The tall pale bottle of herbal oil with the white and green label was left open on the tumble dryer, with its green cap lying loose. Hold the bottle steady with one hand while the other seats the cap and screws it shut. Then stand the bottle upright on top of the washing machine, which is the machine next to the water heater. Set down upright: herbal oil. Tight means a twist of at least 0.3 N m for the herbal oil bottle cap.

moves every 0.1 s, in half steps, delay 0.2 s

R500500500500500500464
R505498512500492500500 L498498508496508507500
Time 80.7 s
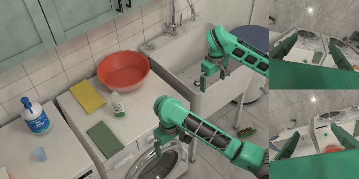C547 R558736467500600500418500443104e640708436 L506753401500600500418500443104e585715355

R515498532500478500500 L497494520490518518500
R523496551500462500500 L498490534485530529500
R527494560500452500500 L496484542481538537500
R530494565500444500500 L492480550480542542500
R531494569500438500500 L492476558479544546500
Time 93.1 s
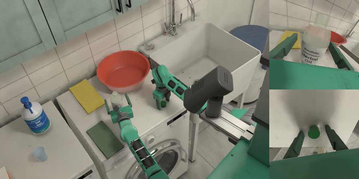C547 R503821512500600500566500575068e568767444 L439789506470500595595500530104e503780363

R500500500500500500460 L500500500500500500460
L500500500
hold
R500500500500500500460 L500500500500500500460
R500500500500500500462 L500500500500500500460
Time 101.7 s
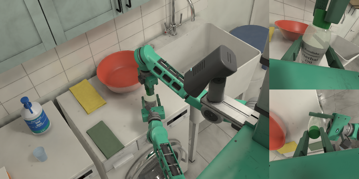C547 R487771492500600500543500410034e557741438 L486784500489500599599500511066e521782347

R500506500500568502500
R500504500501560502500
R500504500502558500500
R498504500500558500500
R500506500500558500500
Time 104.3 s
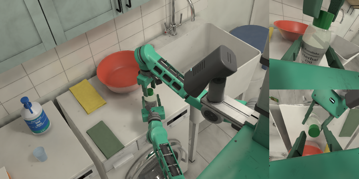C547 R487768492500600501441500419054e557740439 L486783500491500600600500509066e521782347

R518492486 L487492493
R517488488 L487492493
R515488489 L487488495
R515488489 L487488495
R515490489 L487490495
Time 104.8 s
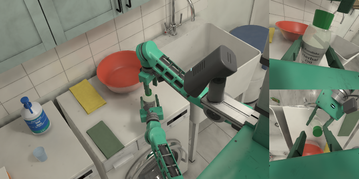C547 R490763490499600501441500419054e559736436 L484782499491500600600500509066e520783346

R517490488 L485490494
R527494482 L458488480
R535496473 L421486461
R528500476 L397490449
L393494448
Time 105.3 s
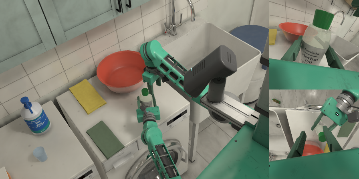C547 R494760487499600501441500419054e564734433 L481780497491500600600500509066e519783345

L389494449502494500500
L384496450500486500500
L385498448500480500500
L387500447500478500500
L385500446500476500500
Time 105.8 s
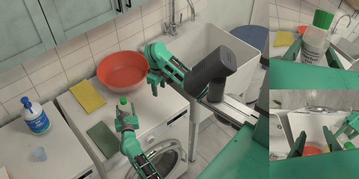C547 R498760483499600501441500419054e568734430 L451778483487500599599500513066e512783341

L383498446500474500500
L383498446500472500500
L383498446500472500500
L383498446500472500500
L383498446500472500500
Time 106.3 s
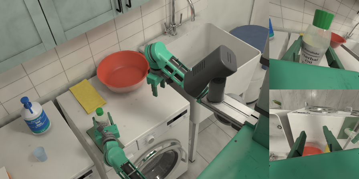C547 R499760483499600501441500419054e568734430 L421778468466500594594500534066e506782339

L386498444500474500500
L386500444500474500500
L384506444500476500500
L390514445500478500500
L408524454500482500500
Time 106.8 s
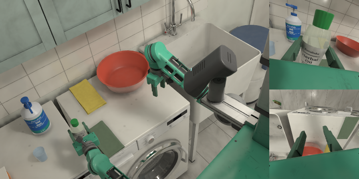C547 R499760483499600501441500419054e568734430 L391778453445500583583500555066e498778339

L432532465500486500500
L463526483
L487512495
hold
hold
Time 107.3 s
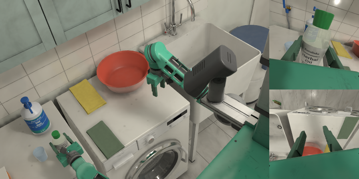C547 R498760483499600501441500419054e568734430 L370784443434500575575500566066e489772341

hold
hold
L500498502
R498498500 L499496504
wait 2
L498498500
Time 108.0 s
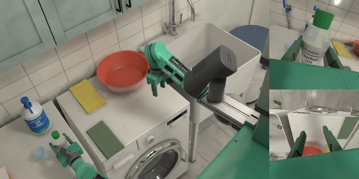C547 R498760483500600501441500419054e568734430 L370784443434500575575500566066e489772341

hold
L498500500
L500504500
L500508500
L500508500
L500508502
L498508501
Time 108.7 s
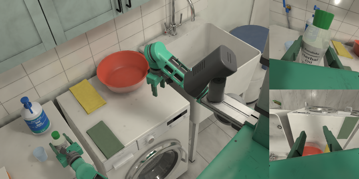C547 R498760483500600501441500419054e568734430 L370785443434500575575500566066e488772341

L498508501
L498508500
L500510500
L500510500
L500510500
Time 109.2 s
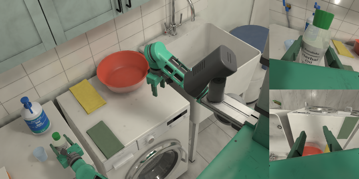C547 R498760483500600501441500419054e568734430 L370788443434500575575500566066e488771342

L500510500
L500498500
L502498499
hold
hold
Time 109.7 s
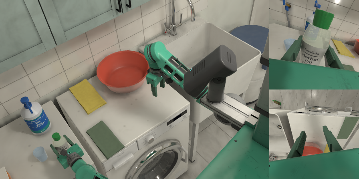C547 R498760483499600501441500419054e568734430 L370789443434500575575500566066e487771342

hold
hold
L500500500500500500527
hold
hold
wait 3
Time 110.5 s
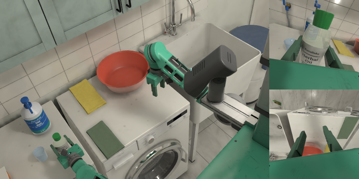C547 R498760483500600501441500419054e568734430 L370789443434500575575500566066e488771342

hold
hold
L503500497
L514498483
L531498466
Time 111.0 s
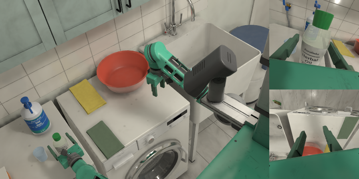C547 R498760483500600501441500419054e568734430 L370789443434500575575500566093e488771342

L548498444
L562494430
L568490422
L567490425
L556490437
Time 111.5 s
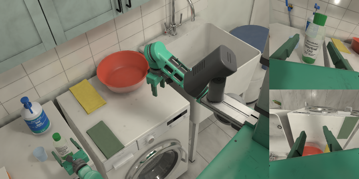C547 R498760483500600501441500419054e568734430 L379788433433500575575500567093e499782332

L542492454
L522494478
hold
L500498500
L500500500
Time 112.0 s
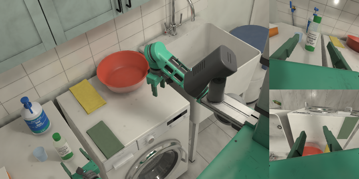C547 R498760483500600501441500419054e568734430 L392786418433500575575500567093e514789321

hold
hold
hold
hold
hold
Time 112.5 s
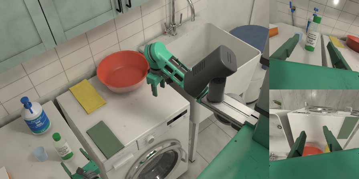C547 R498760483500600501441500419054e568734430 L392786418434500575575500566093e514789321

hold
hold
hold
hold
hold
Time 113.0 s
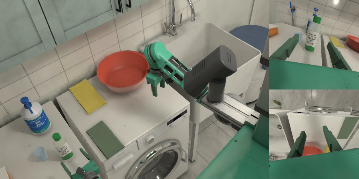C547 R498760483500600501441500419054e568734430 L392786418434500575575500566093e514789321

done
